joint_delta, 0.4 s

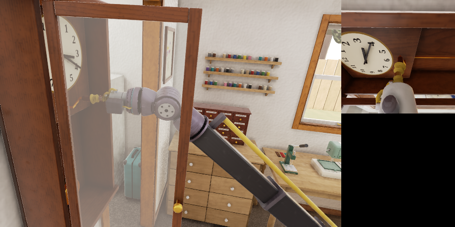R joints -63 131 287 304 -16 -42 -92, 535 876 1670, 61 80 0, 19 -15 -97, 40. Torso joints 470. Camera 15 995 1818, 77 -54 -34, -56 -83 6

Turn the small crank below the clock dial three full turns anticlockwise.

R470496509509456497534500
